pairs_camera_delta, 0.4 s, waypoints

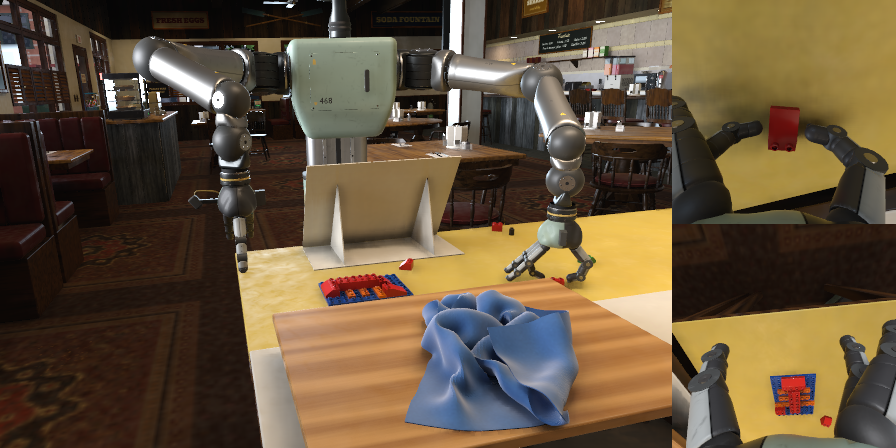R -198 61 1049, 3 96 26, -21 -25 95, 126, tips 0 -76 145, 23 102 129, 0 73 147, -23 102 129. L 503 130 1143, 3 96 27, 96 5 -28, 44, tips 0 31 129, 23 -103 129, 0 -30 131, -23 -100 131. Base. Camera 450, -3 -96 -26

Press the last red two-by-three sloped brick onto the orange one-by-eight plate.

R: thumb thumb_x=+0 thumb_y=+1 thumb_z=+0 index index_x=+0 index_y=+0 index_z=+0 middle middle_x=+0 middle_y=+0 middle_z=+0 ring ring_x=+0 ring_y=+0 ring_z=+0 | L: position x=+0 y=+2 z=+2 rotation rx=-0.1 ry=+0.0 rz=+0.0 grip=-5 thumb thumb_x=+0 thumb_y=-5 thumb_z=+0 index index_x=+0 index_y=+1 index_z=+0 middle middle_x=+0 middle_y=+4 middle_z=+0 ring ring_x=+0 ring_y=-2 ring_z=-2 | base forward=+0 left=+0 turn_left=+0.0
